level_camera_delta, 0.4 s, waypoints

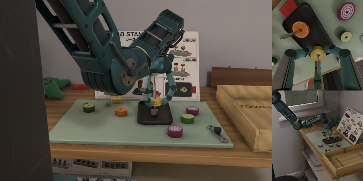R 59 256 762, 0 100 0, 40 0 -92, 37, tips 0 -25 152, 24 14 152, -24 14 152. Camera 331, 0 28 96, 100 0 0

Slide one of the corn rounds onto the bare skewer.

R500512500500500500485t500512495i484493493m517493492
